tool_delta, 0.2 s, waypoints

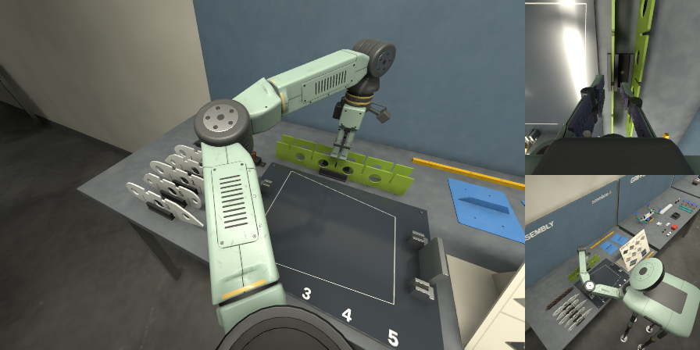R 238 359 492, 0 100 -1, 45 1 90, 26. Base. Head 15 43. Camera 457, 0 69 73, 100 0 0

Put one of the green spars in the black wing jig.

R500500500499500500500 B500500500
